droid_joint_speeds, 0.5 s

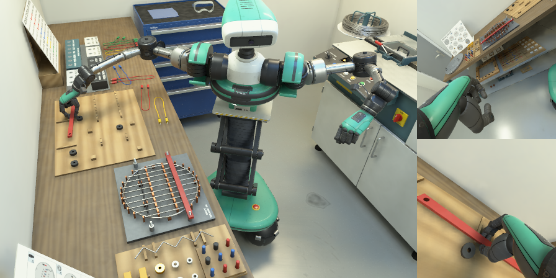R joints 96 117 -94 84 70 -52 38, 271 -783 25, 1 0 -100, 47 -88 1, 13, tips 15 33 124, 24 61 125, 7 60 125, -10 40 59, -21 40 54. L joints 74 112 -54 112 129 -71 -46, 370 421 164, 1 0 -100, -68 73 -1, 5, tips 18 -32 106, 18 -61 108, 6 -44 74, -10 -41 66, -22 -39 59. Torso joints 217. Base. Camera 1446 130 965, -76 -16 -63, -22 98 1

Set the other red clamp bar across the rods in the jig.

[-0.02, 0.02, 0.21, 0.04, 0.02, -0.19, -0.05, 1.00, 0.000, 0.000, 0.000, 0.000, 0.000, 0.000, 0.000, 0.000, 0.000, -0.002, 0.003, -0.004, -0.001, 0.001, -0.004, 0.00, 0.00, 0.00, 0.00, 0.00, 0.00, 0.00, 0.94, 0.000, 0.000, 0.000, 0.000, 0.000, 0.000, 0.000, 0.000, 0.000, 0.000, 0.000, 0.000, 0.000, 0.000, 0.000, 0.000, 0.000, 0.000, 0.000]
